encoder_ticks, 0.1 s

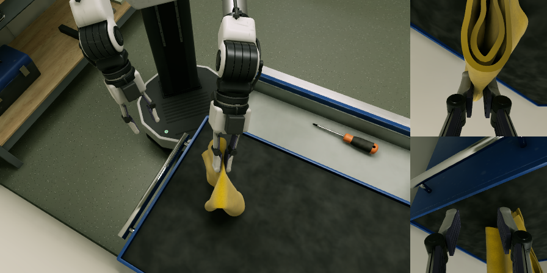R joints 145 -7 97 23 -28 -31, 647 -178 1112, 36 12 -92, -31 95 0, 42. L joints 114 -19 31 20 -47 6, 824 -36 1141, 52 -31 -80, 17 95 -26, 10. Torso joints 700. Camera 1087 -117 1766, -47 9 -88, 28 96 -5
3702,1967,3149,2313,1730,1691,42,3350,1831,2398,2274,1517,2113,10,700

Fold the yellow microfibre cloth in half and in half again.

3702,1967,3149,2313,1729,1690,42,3340,1830,2381,2267,1512,2125,6,700
